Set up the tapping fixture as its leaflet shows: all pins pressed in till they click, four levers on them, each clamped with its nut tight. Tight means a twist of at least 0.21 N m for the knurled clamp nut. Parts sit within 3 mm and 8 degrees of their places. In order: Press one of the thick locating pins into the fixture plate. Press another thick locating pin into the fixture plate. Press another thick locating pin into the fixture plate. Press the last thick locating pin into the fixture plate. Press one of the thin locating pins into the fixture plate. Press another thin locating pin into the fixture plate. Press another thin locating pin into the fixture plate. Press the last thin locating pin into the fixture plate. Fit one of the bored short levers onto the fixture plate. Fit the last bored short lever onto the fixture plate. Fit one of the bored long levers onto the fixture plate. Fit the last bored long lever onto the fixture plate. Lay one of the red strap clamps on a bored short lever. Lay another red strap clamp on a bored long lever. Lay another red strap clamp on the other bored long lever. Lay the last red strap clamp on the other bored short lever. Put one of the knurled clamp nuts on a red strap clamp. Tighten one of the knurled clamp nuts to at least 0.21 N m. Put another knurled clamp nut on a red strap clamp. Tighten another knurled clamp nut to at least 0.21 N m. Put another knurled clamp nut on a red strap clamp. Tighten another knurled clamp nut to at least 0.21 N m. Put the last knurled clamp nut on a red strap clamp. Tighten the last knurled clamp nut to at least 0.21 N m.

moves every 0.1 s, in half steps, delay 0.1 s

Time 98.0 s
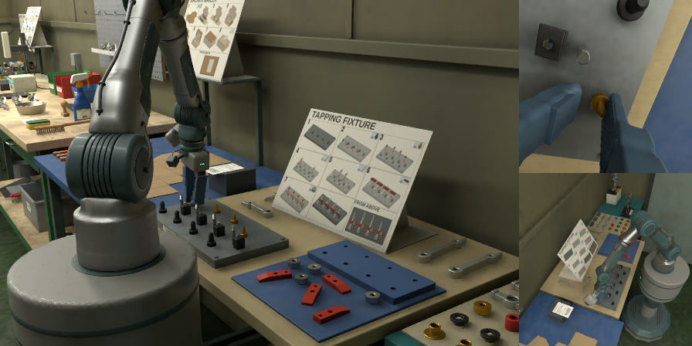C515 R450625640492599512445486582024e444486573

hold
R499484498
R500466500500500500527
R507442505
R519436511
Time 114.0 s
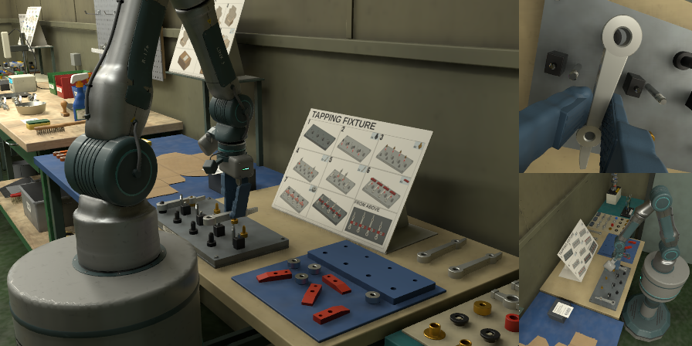C515 R481614579497600505445494583014e454468536

hold
R498498501
hold
hold
R499498498
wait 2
R500512496
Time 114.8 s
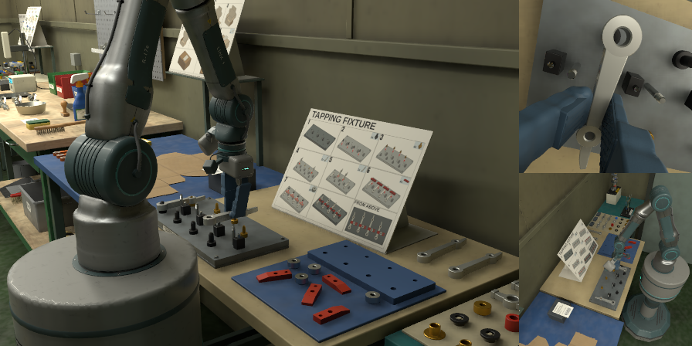C515 R481614579497600505445494583014e454468537

R502526495
R502532495
R501526497
R498522496
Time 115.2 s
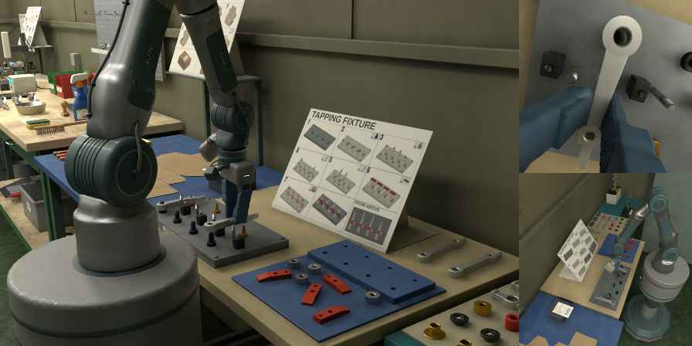C515 R482619579497600505445494583014e457470540

R498520496
R499522498
R499518498
R499510498
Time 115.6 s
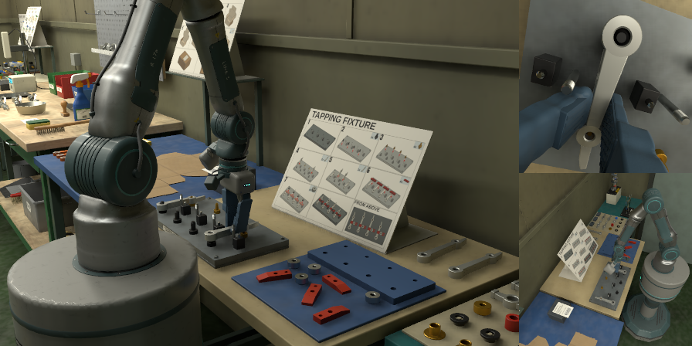C515 R482624579497600505445494583014e460473544

hold
hold
R499502498500500500510
R499502498500500500505
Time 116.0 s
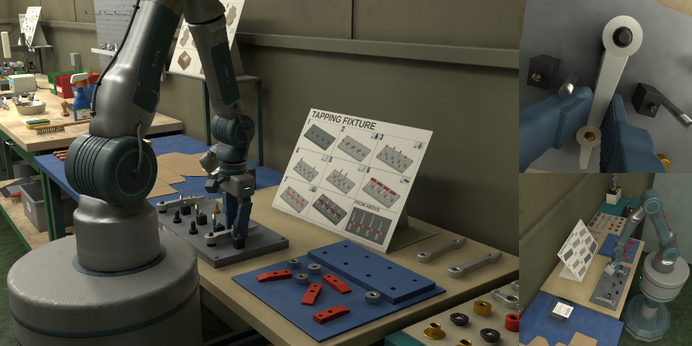C515 R482625579497600505445494583014e461473546

hold
R499500498
hold
hold
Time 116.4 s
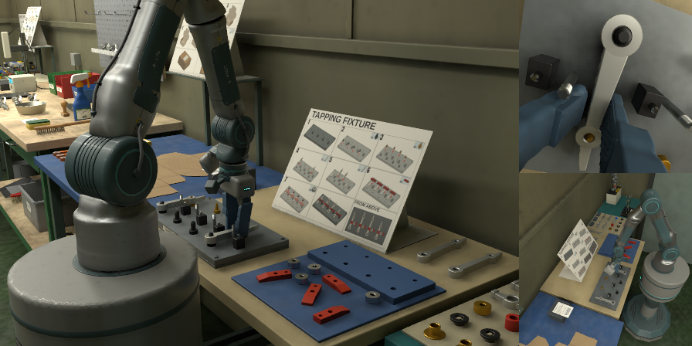C515 R482626579497600504445494583019e461474546

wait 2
R499482498
R498464501500500500510
R500444500502502499500
R504436495500508500500
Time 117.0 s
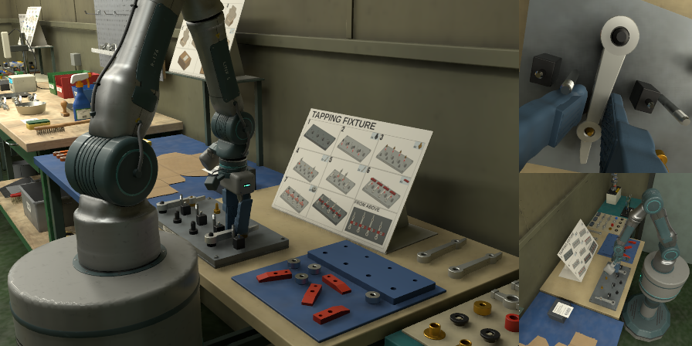C515 R482622579497600504445494583019e459472543

R527450486501528502500
R549470477500550500500
R572490470500572500500
R584498466498584501500
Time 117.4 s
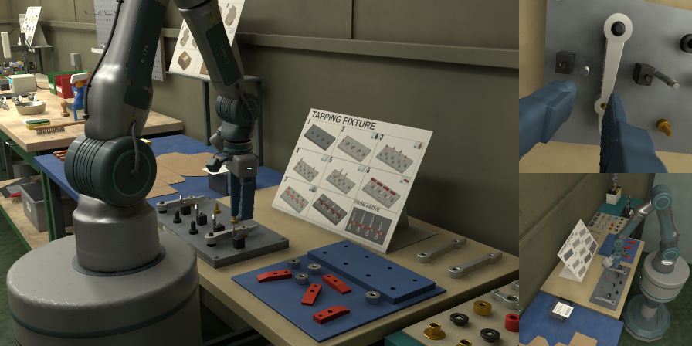C515 R487613577497600506462493592029e456468534

R589502463497590499500
R588504462497592499500
R588504462499592498500
R591504462498592496500
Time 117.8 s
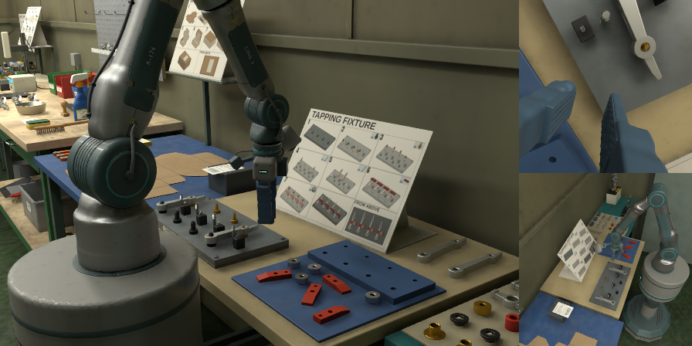C515 R507613569500600506532494595029e466470532

R591506462498592496500
R589506463498592496500
R589506463499592498500
R589506463497592499500
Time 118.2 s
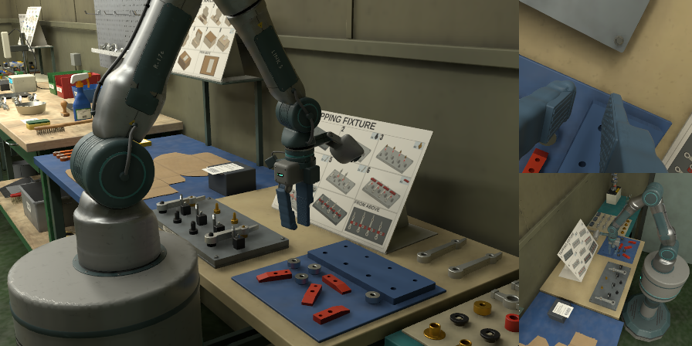C515 R524614562503600504579495561029e473473530

R591506462497592499500
R589506463496590497500
R589506463498592496500
R590506465499592498500
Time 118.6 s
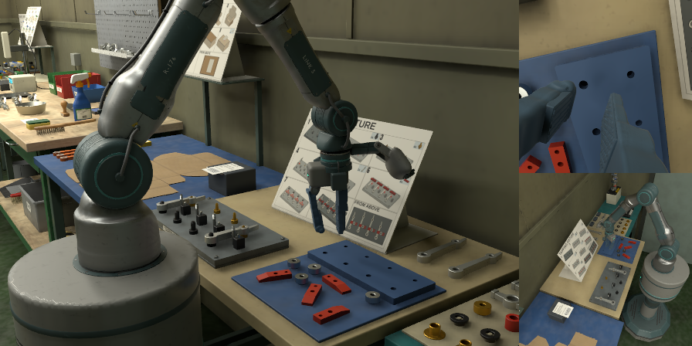C515 R543615554504600501600496499029e483478529

R589506463499592498500
R591506462497588499500
R595504462497576499500
R601504460497558499500
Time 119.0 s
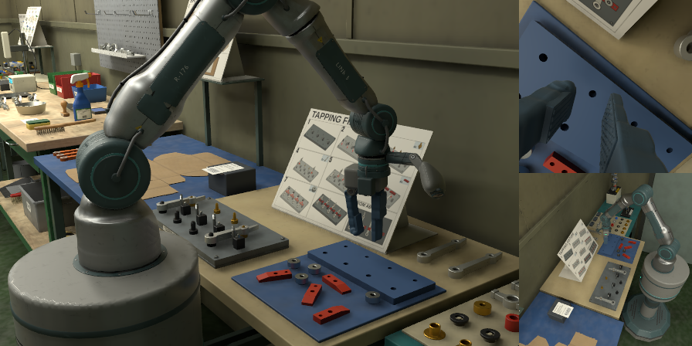C515 R562617546504600498578496437029e495486527

R604506458499536498500
R604506458499516498500
R604506462
R605506469
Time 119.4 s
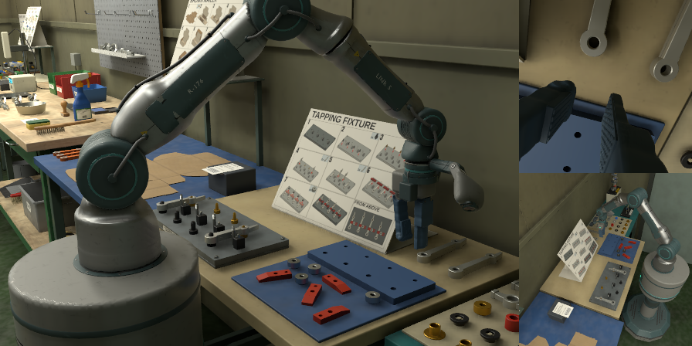C515 R584619538502600496556496417029e507497523

R606506488
R601506509
R583506527
R560506534
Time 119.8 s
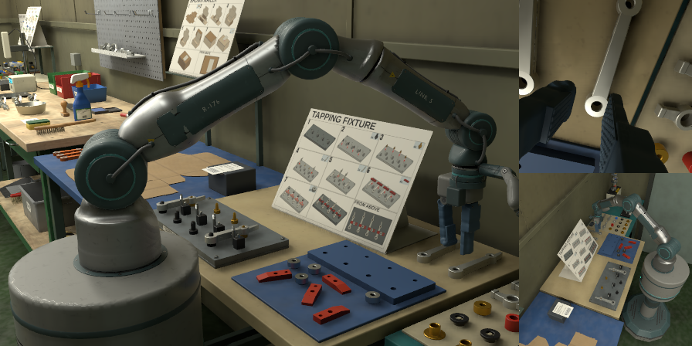C515 R606620534502600496556496417029e520515522

R537510528
R523514518
R510510506501500497500
R502502504
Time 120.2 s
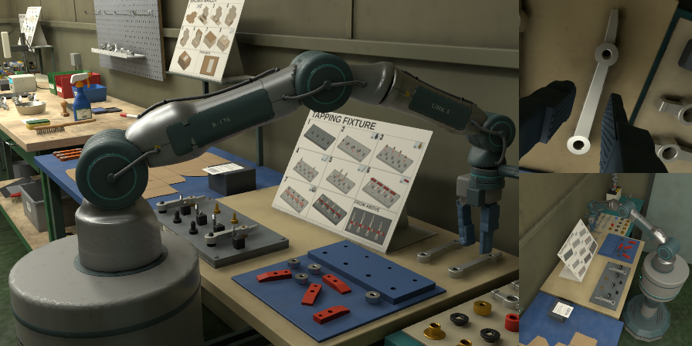C515 R616623540502600496556495417029e525529525

hold
hold
hold
hold
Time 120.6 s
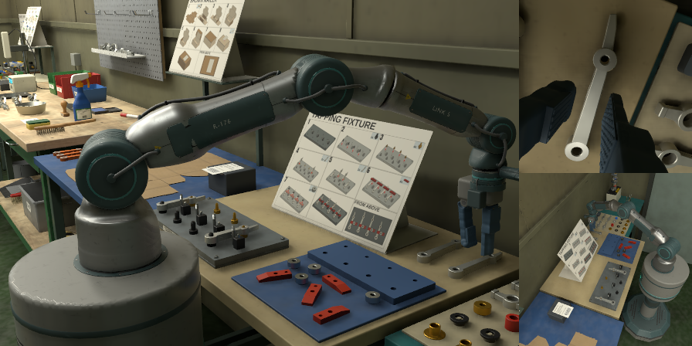C515 R617624540503600496556495417029e526529525

R494496501
hold
hold
hold
R495504498
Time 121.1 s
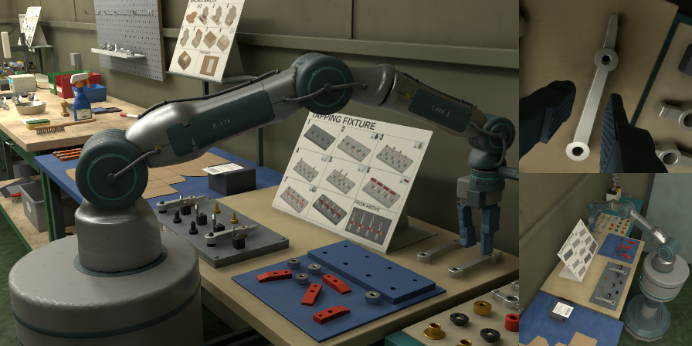C515 R617623540503600496556495417029e525529525

R495514498
R493526499500498500500
R493534499
R494530501
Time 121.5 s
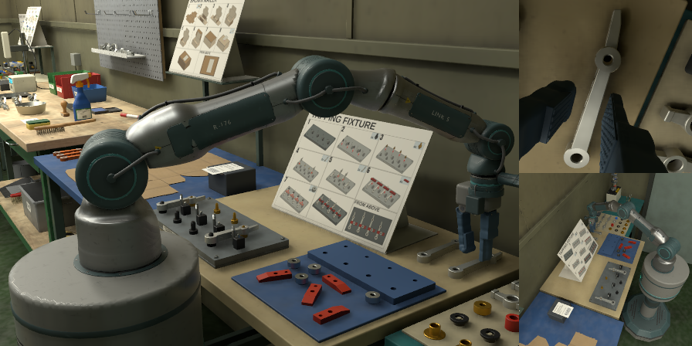C515 R616628540503600496557495418029e526530525

R494520501
R495510503
R495506503
hold
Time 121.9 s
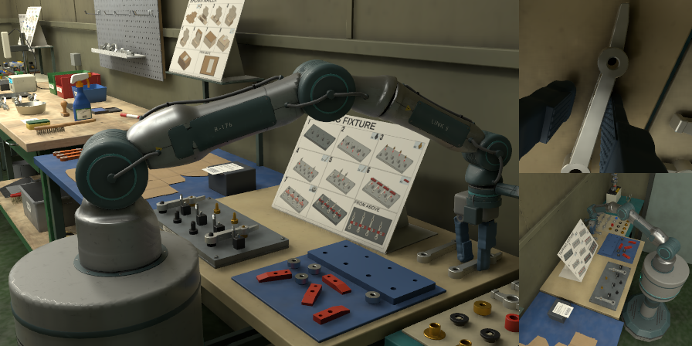C515 R616632540503600496557495418029e526532525

R496500500500500500471
hold
hold
hold
hold
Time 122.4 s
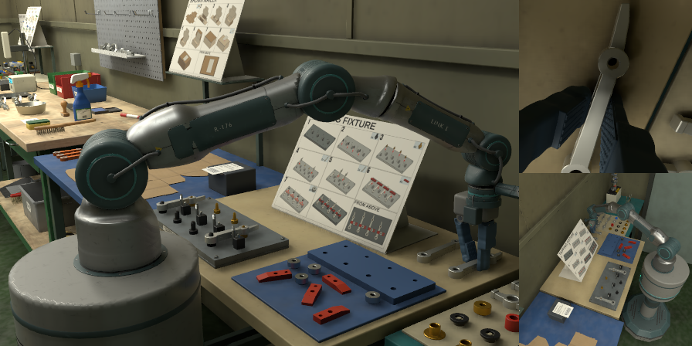C515 R616632540503600496557495418015e526532525

hold
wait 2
R496484500
R495468498500498500500
R485456492500484500500
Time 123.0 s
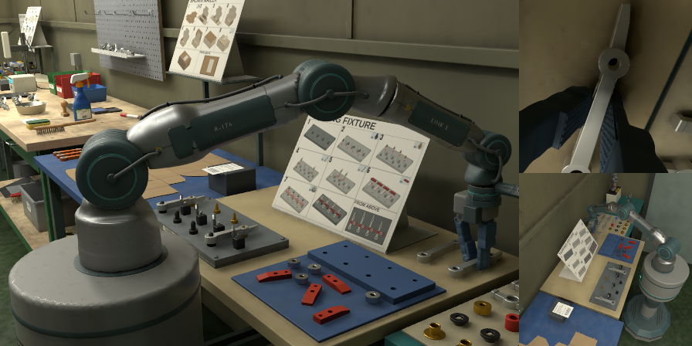C515 R615631540503600496557495418014e526532525

R469458482500466500500
R449468470500442500500
R434480459500422500500
R424486453500412500500
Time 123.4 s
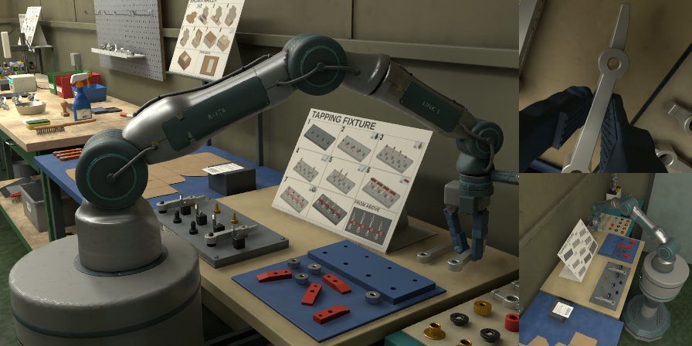C515 R608625536504600497580495440014e522520523

R422486452500408500500
R422486452501406502500
R421486460501406502500
R422486479501406502500
